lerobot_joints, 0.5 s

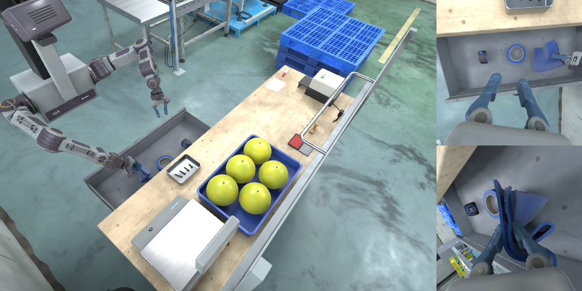R joints 93 -2 36 71 1 -8 3, 459 53 876, 21 57 -79, 0 -81 -59, 6. L joints 130 59 61 106 72 -12 -63, 426 294 1097, 33 -12 -94, -35 -94 0, 27. Torso joints 550. Base. Camera 1217 -309 2069, -34 52 -79, 78 63 7
{"right_j1.pos": 92.9, "right_j2.pos": -1.6, "right_j3.pos": 36.2, "right_j4.pos": 71.1, "right_j5.pos": 0.8, "right_j6.pos": -8.2, "right_j7.pos": 2.8, "right_grip.pos": 8, "left_j1.pos": 130.3, "left_j2.pos": 58.6, "left_j3.pos": 61.0, "left_j4.pos": 106.3, "left_j5.pos": 71.6, "left_j6.pos": -12.2, "left_j7.pos": -62.6, "left_grip.pos": 37, "t1.pos": 550.1, "forward.pos": 0.0, "left.pos": 0.0, "turn_left.pos": 0.0}

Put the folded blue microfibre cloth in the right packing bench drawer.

{"right_j1.pos": 80.5, "right_j2.pos": 5.6, "right_j3.pos": 29.6, "right_j4.pos": 62.3, "right_j5.pos": -9.4, "right_j6.pos": -11.2, "right_j7.pos": -6.0, "right_grip.pos": 7, "left_j1.pos": 130.3, "left_j2.pos": 58.5, "left_j3.pos": 61.0, "left_j4.pos": 106.3, "left_j5.pos": 71.6, "left_j6.pos": -12.2, "left_j7.pos": -62.6, "left_grip.pos": 37, "t1.pos": 550.1, "forward.pos": 0.1, "left.pos": 0.3, "turn_left.pos": 0.0}
